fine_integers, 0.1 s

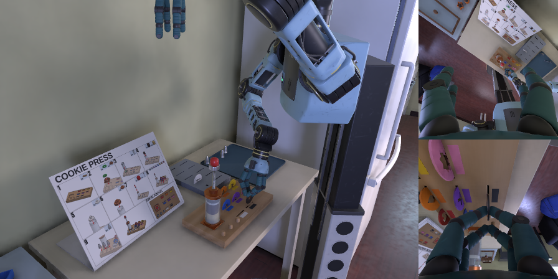R 204 -13 89, 24 33 -91, -81 59 0, 0, tips 19 -6 131, 19 6 131, -19 5 130, -19 -5 130. L 449 194 669, 0 0 -100, 0 -100 0, 112, tips 19 66 131, 19 -66 131, -19 -66 131, -19 66 131. Base. Camera 350 978 745, 1 -91 -41, -100 -2 2
20438,-1339,8868,-12553,24562,2610,0,1909,-609,13053,1857,639,13093,-1857,480,13004,-1857,-487,13002,44875,19434,66888,31407,18,-29,11170,1856,6611,13104,1857,-6608,13104,-1857,-6607,13104,-1857,6615,13101,0,0,0

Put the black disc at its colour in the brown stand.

20344,-1435,8438,-12554,24563,2609,46,1911,1337,12019,1757,-2755,10599,-1857,-2260,11013,-1857,2253,11012,44887,19435,66875,31399,19,-17,11170,1856,6611,13104,1857,-6608,13104,-1857,-6607,13104,-1857,6615,13101,9,3,4
